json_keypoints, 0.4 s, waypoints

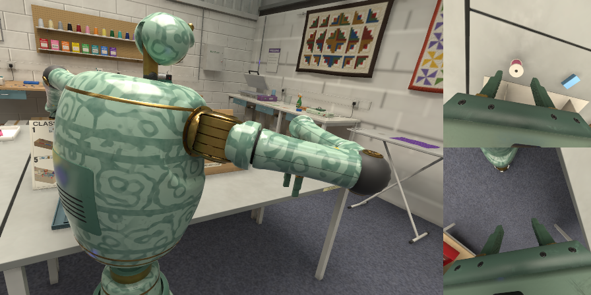R 397 -332 1001, 0 0 -100, 71 71 0, 59. L 145 783 902, 0 0 -100, 93 -38 0, 60. Base. Camera -379 -535 1368, 80 52 -31, 57 -82 10
{"right": {"points": [396.7, -331.6, 1121.4, 369.2, -359.8, 1001.3, 425.2, -303.7, 1001.4]}, "left": {"points": [145.0, 783.9, 1021.8, 182.1, 768.3, 901.9, 107.8, 798.5, 901.8]}, "base": [0.0, 0.0, 0.000]}

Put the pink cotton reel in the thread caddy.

{"right": {"points": [396.8, -331.4, 1121.6, 368.6, -359.7, 1001.7, 425.5, -304.5, 1001.5]}, "left": {"points": [144.2, 784.0, 1016.2, 181.5, 768.8, 896.2, 107.2, 799.1, 896.1]}, "base": [-0.3, 0.3, 0.000]}
